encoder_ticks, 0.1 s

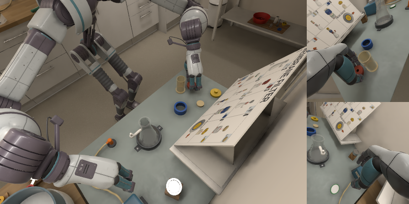R joints 39 70 14 96 83 -79 -18, 646 -634 1004, 0 0 -100, 94 34 0, 69, tips 21 13 153, 30 103 155, 6 103 155. L joints 86 29 -63 113 50 -75 24, 665 -78 878, 0 0 -100, -67 74 0, 38, tips 21 -27 153, 30 -84 155, 6 -86 154. Torso joints 400. Camera 848 -641 1525, -37 47 -80, 86 51 -9
2487,2850,2212,3139,2993,1150,1847,69,21,13,153,30,103,155,6,103,155,3025,2381,1336,3338,2620,1199,2325,38,21,-27,153,30,-84,155,6,-86,154,400

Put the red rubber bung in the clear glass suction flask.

2486,2850,2212,3139,2993,1149,1847,69,22,13,153,30,103,155,6,102,154,3029,2382,1339,3342,2624,1193,2327,23,22,-35,152,30,-79,153,6,-83,154,400
